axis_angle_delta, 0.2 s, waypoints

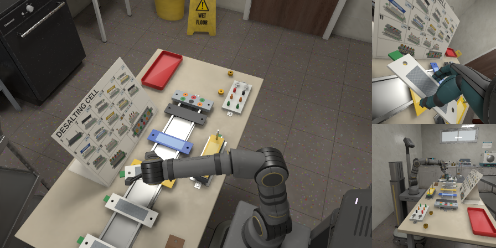R 489 12 138, 1 1 -100, 53 -85 0, 51, tips 13 7 105, 18 71 105, 4 71 105. Base. Camera 190 391 1033, 24 -54 -80, -92 -40 0

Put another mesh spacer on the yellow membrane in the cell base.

position: -2.4 -2.7 0.3; rotation: -0.04 0.11 0.99 9.6; gripper: 3.6; thumb: 0.0 1.5 -0.1; index: 0.0 -0.6 0.0; middle: -0.1 -0.8 -0.1
base: 0.0 0.0 0.0
